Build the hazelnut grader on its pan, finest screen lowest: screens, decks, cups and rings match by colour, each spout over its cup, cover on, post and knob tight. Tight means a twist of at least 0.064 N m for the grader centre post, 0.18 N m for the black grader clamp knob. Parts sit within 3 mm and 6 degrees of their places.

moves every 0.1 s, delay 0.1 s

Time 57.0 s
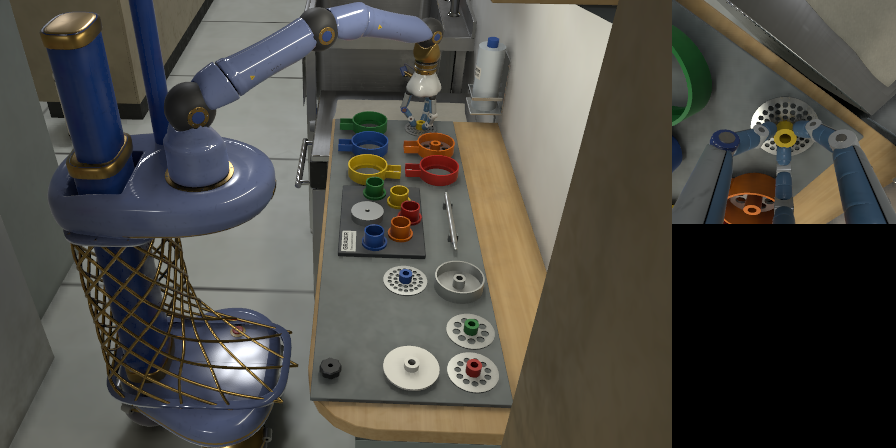C537 R558712649500600500600500504022t500482647i517510647m484509647e489633609

Rt500507496i490494495m510495495
Rt500506497
Ri490495496
hold
Rt500507497
R499498500i489494495m510495495
R498492498
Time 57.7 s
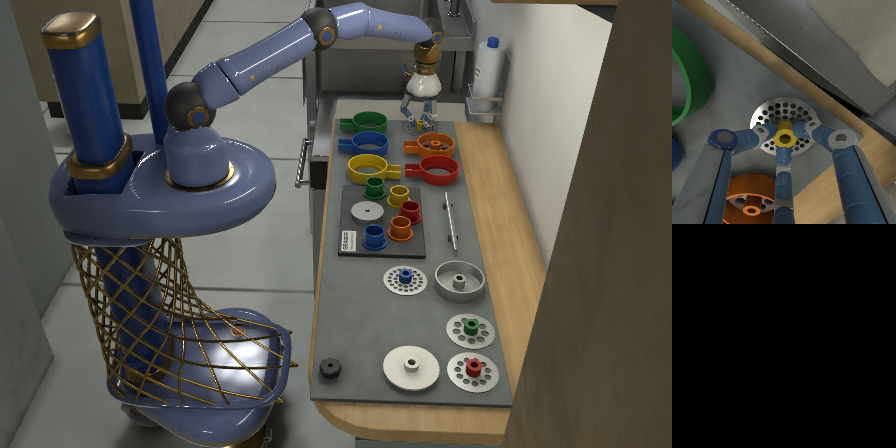C537 R558712649500600500600500504020t500482646i516509646m485508646e489633609

R496485496m511495495
R492479488t500508497
R486476480i488494495
R480477468i487493494m512494494
R475480459t500509496i486492493m514494493e476452479
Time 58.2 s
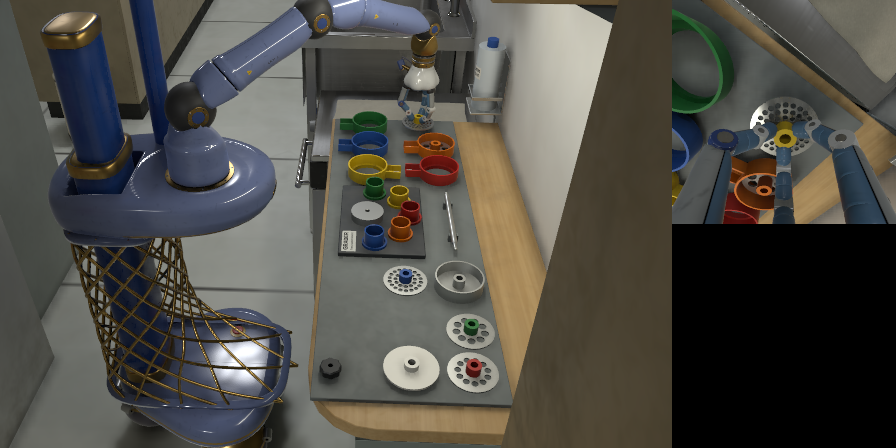C537 R554704643500600500600500504020t500483646i516510646m485508646e483618604

R472486455
R471490455
R471493454
R471494453
R470496453
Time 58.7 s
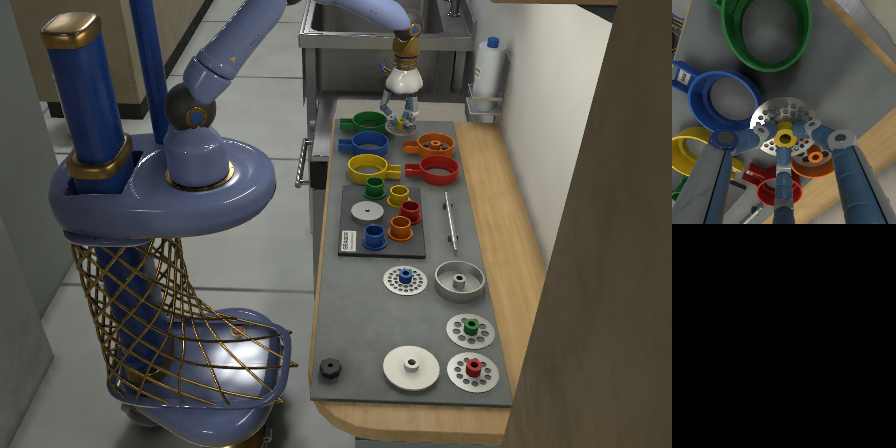C537 R539698620501600501600499504019t500483646i516509646m485508646e470598591

R470497452
R471500452
R473502455
R477505462
R481508470
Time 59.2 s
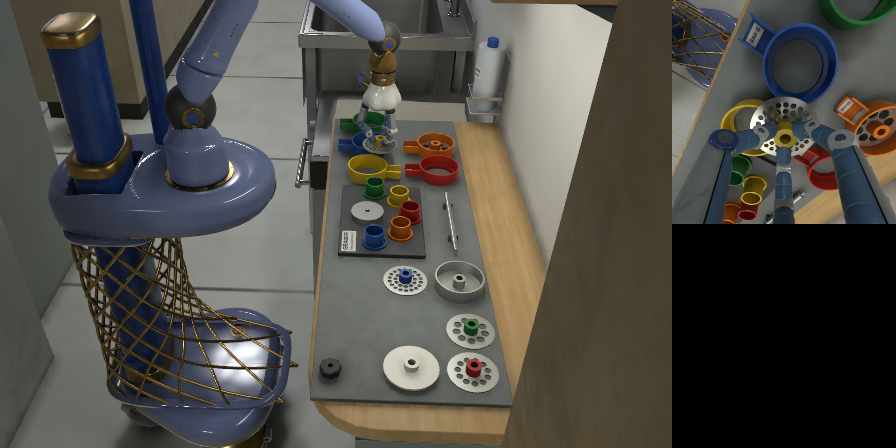C537 R524698596501600501600499504019t500483646i516509646m485508646e458588581

R487511479
R493512487
R497509494
hold
hold
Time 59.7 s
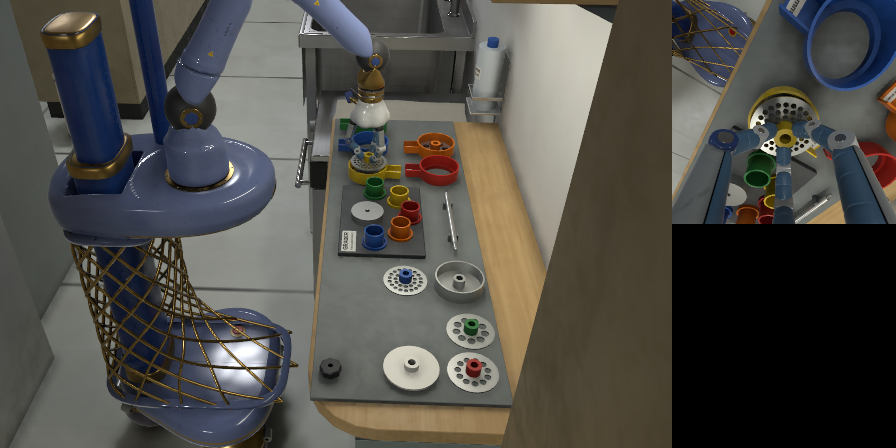C537 R519703588500600500600500504019t500483646i516509646m485508646e458588579

hold
R499501501
R498504501
R498507501
R499508501
R499509500
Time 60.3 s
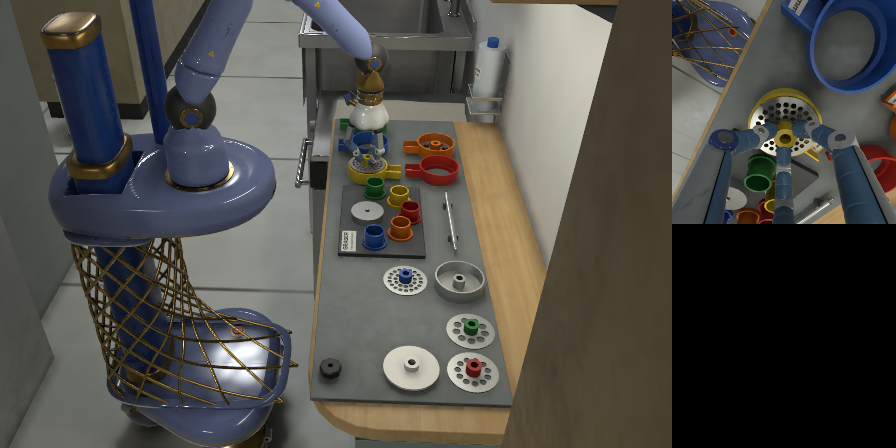C537 R519705588500600500600500504019t500483646i516509646m485508646e459588579

R499510500
R500510500
R500509500i485493492m514496493
R500506500
R499504500
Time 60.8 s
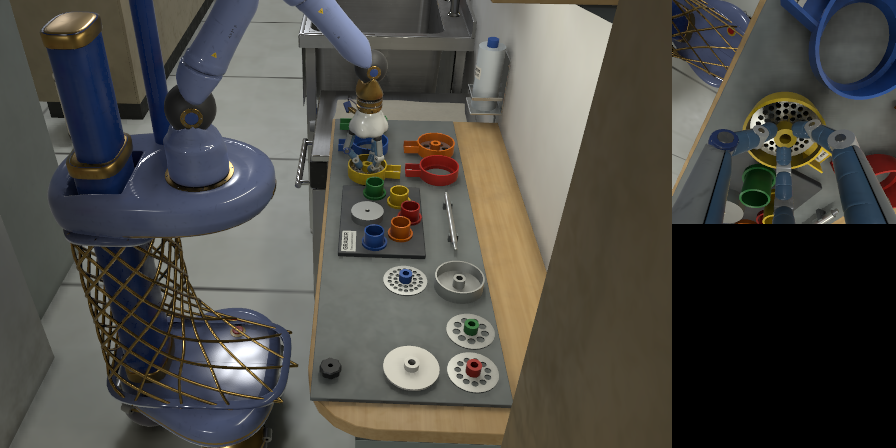C537 R519710588500600500600500504019t500483646i516509646m485508646e462590580

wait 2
R500501500t500507497i489495495m511496495
Rt500502499i496498498m504499498
Rt500499500i501500500m499500500
Rt500498500i501500500m499501500
Rt500498500i501501500m499501500
Rt500498500i502501500m498501500
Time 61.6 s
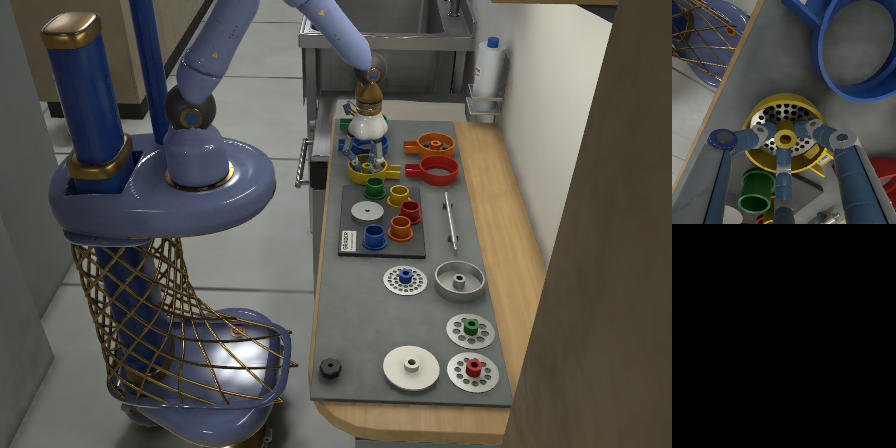C537 R518711588500600500600500504023t500481646i518510646m483509646e462590580

Rt500497500i502502500m498502500
Rt500498500
Rt500498500i501501500m498502500
Rm498501500
R500498499
R500490497
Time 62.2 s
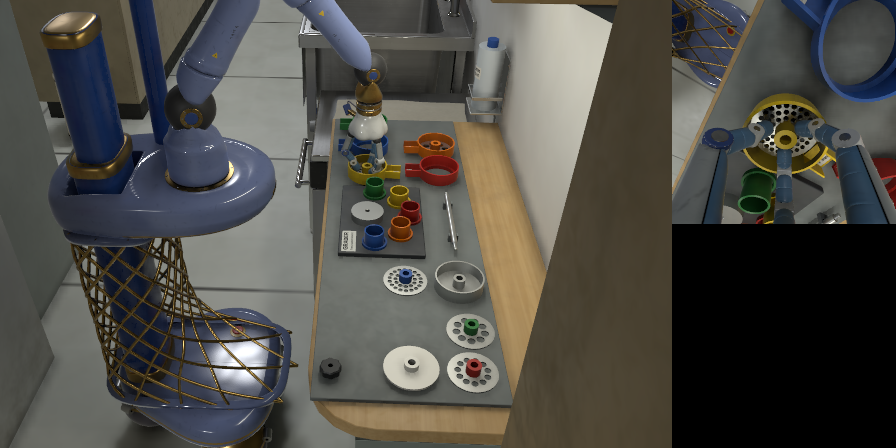C537 R518710588500600500600500504029t500478646i520512646m481512646e462590580

R501482494
R502475485t500499500
R505473475i501500500
R507477462
R509484451m499500500
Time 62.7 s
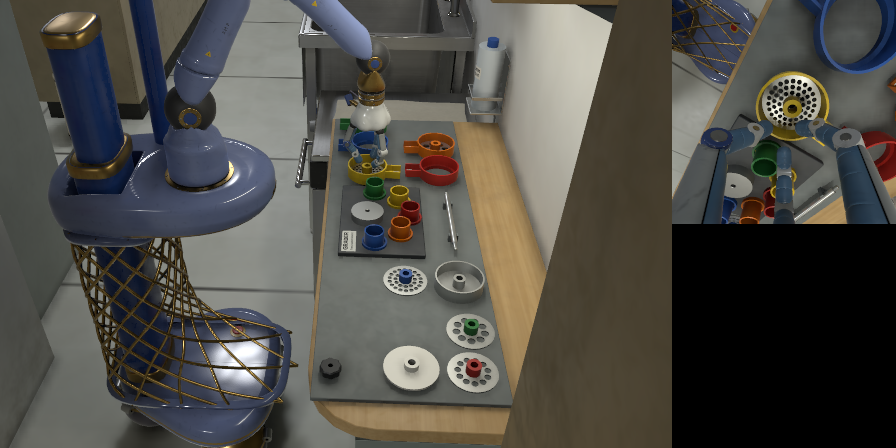C537 R520699578500600500600500504031t500477646i520512646m480512646e456586575

R510492446
R510499446
R509503446
R508504444
R509503444
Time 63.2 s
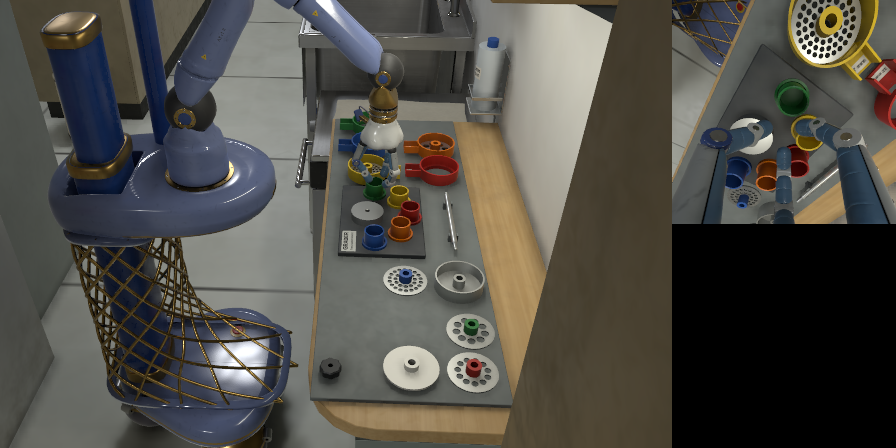C537 R525698550500600501600500504031t500477646i521512646m479512646e460589566

R509502445
R509502444
R509502444
R509503444
R508504446
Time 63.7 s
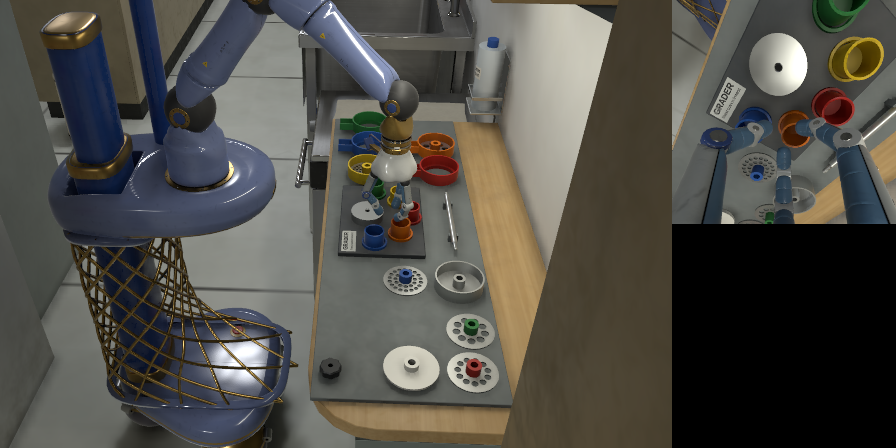C537 R530699521500600501600500504031t500477646i521512646m479512646e468595553

R508506446
R509508447
R508510453
R507512462
R505514474
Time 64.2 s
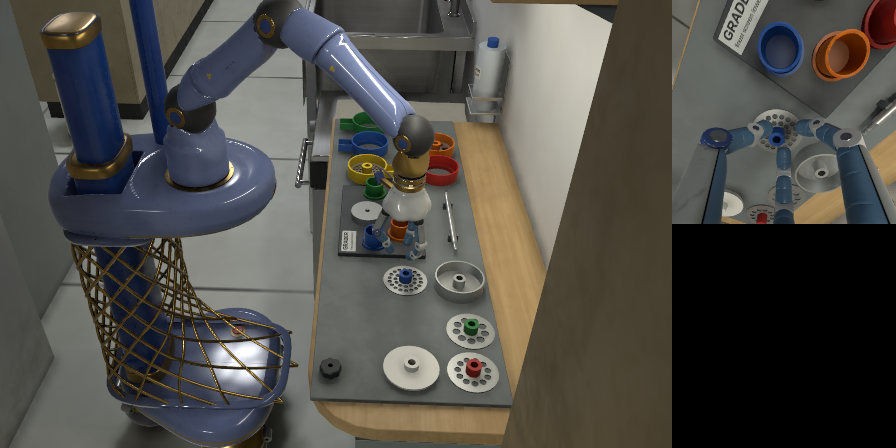C537 R534704495499600501600501504031t500477646i521512646m479512646e475607540

R504515485
R502510493
hold
hold
hold
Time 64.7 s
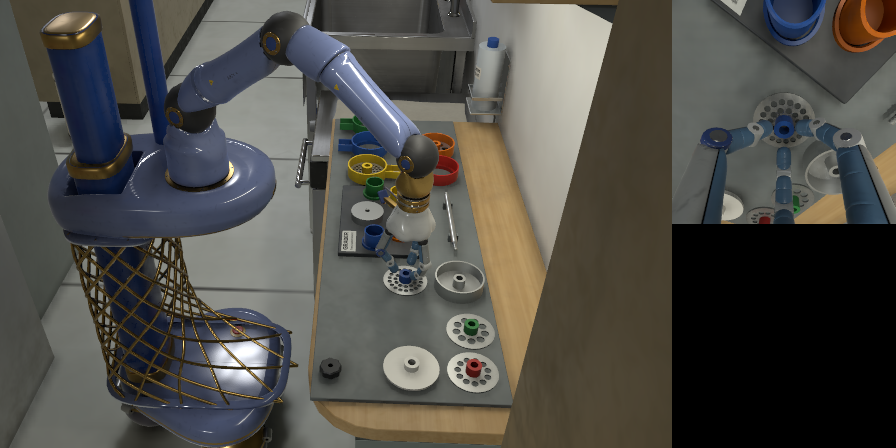C537 R535708491500600500600500504031t500477646i521512646m479512646e477610537

hold
hold
R500505501t500503500i496498500m504498500
R500511501
R500512500t500503500
R499509499t500503501i496498500m504498500
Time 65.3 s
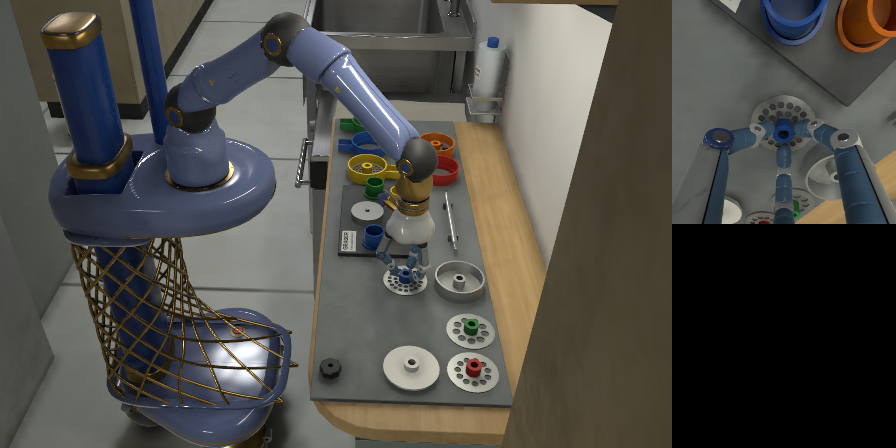C537 R535711491500600500600500504025t500479646i518510646m482510646e478612536

Rt500499500i496498500m504498500
R500502500t500498500i499499500m504498500
Rt500502499i497498498m503498498
Rt500508498i492495496m508496496
Rt500512496i487493493m513493493
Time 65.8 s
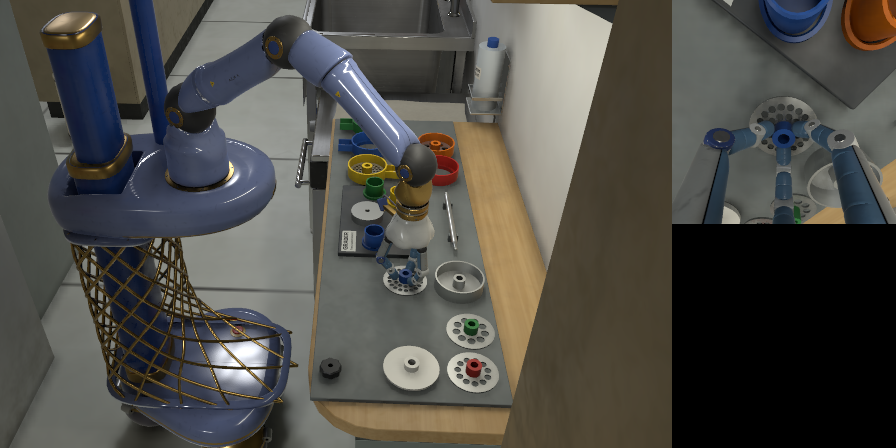C537 R535713491500600500600500504021t500480646i516509646m484509646e478612536

Rt500507497i490495495m509495495
hold
hold
R499491501m509496496
R499483504
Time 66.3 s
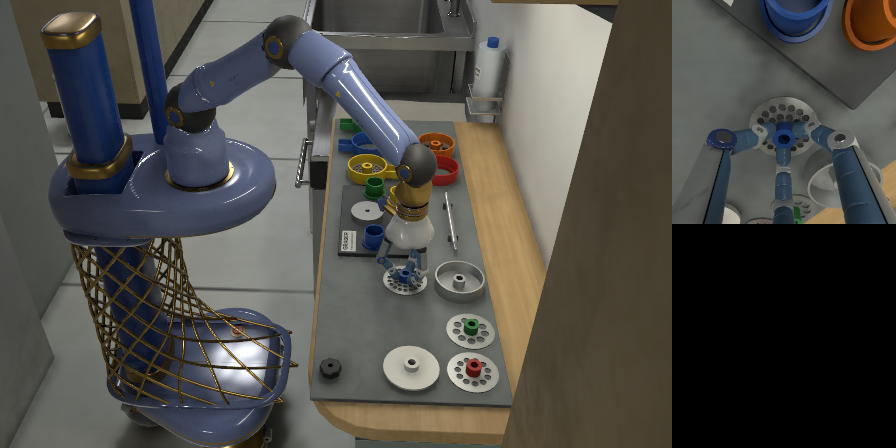C537 R535712491500600500600500504020t500481646i516509646m485508646e478612536

R498476510
R496473519
R496474531
R496479543
R496486550t500508497i489494494m511496495
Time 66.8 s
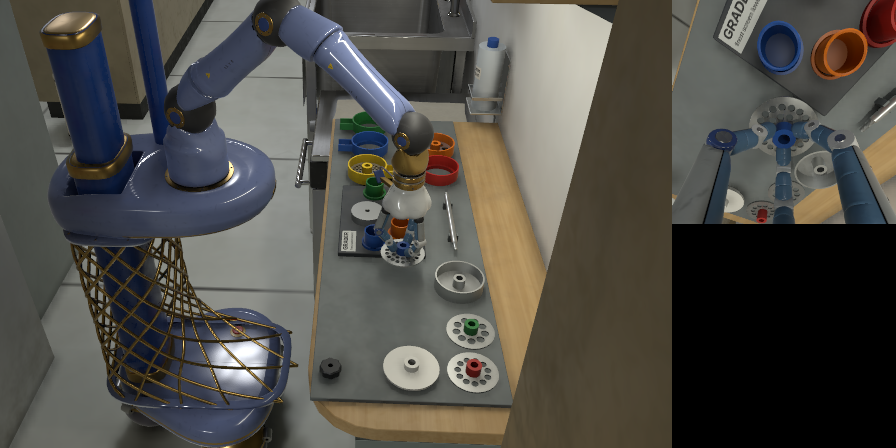C537 R533700504501600500600499504020t500481646i516509646m485508646e472601545

R496491554t500509496i487493493m512495494
R495495555m513495493
R494498557t500509496
R494499555i487492493
R494500553m512495494
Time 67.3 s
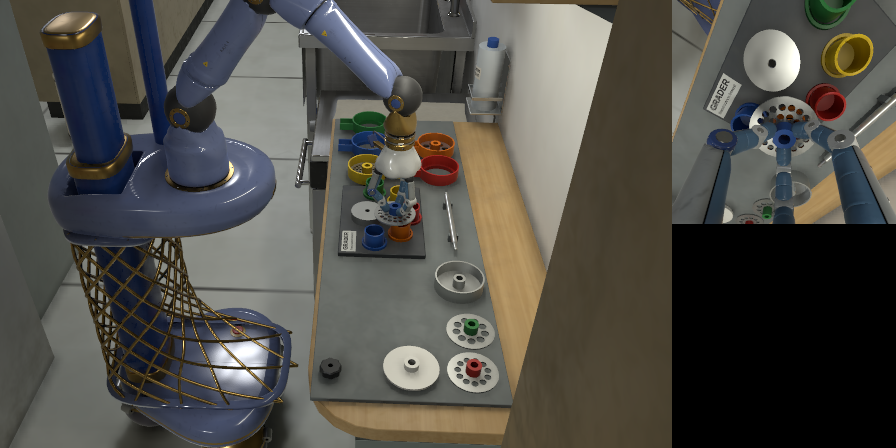C537 R530697533501600499600499504019t500482646i516509646m485508645e465592559

R495501553
R495501554t500507497i488494494m510496495
R495501554i489495495m509497496
R494501556t500506498i490495496m508498497
R494500557
